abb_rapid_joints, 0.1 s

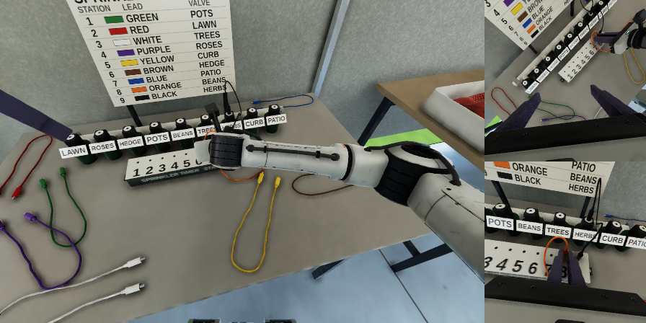R joints 68 8 -87 91 22 -75 75, 581 71 63, 72 17 -67, 23 -97 1, 11. L joints 150 78 -126 111 107 -88 6, 426 368 279, 31 -15 -94, -43 -90 0, 128. Torso joints 334. Base. Head 0 50. Camera 145 0 499, 65 0 -76, 0 -100 0
T_ROB_R: MoveAbsJ [67.8,8.5,-86.9,91.4,22.1,-74.8,75.0], vmax, fine, tool0;
T_ROB_R: g_MoveTo 11.3;
T_ROB_L: MoveAbsJ [150.3,78.3,-125.6,111.1,106.8,-88.5,6.2], vmax, fine, tool0;
T_ROB_L: g_MoveTo 128.0;
Set_torso [333.8];
Set_base [0.0,0.0,0.0];
Set_head [0.1,49.8];

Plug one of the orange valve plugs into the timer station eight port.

T_ROB_R: MoveAbsJ [67.4,8.3,-87.0,90.4,23.4,-74.0,74.4], vmax, fine, tool0;
T_ROB_R: g_MoveTo 0.0;
T_ROB_L: MoveAbsJ [150.1,78.1,-125.7,110.7,106.9,-88.3,6.0], vmax, fine, tool0;
Set_base [0.0,0.1,0.0];
Set_head [0.3,49.8];
